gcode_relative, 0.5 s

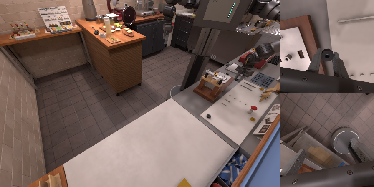R 430 -351 1186, 0 0 -100, -91 -42 0, 110. L 375 332 940, 1 0 -100, 75 66 0, 27. Base. Camera 1477 -88 1580, -64 -30 -71, -44 90 0

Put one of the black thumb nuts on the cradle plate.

T2 G91 G1 X-69.5 Y-75.0 Z7.0 A0.0 B0.0 C5.6 S0.1
